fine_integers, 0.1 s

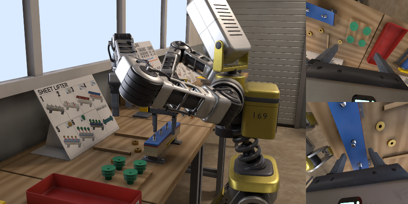R 292 -79 90, 0 -1 -100, 100 -10 0, 68. L 368 200 248, 0 0 -100, 0 100 0, 110. Base. Camera -4 1193 526, 25 -94 -24, -96 -27 2
29178,-7867,9030,23256,21074,-79,6765,36824,19980,24792,-14,31415,-2,11000,0,0,0

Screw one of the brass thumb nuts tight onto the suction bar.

29176,-7867,9730,22409,21969,-76,6765,36891,21110,24792,-14,31416,-3,11000,3,3,1
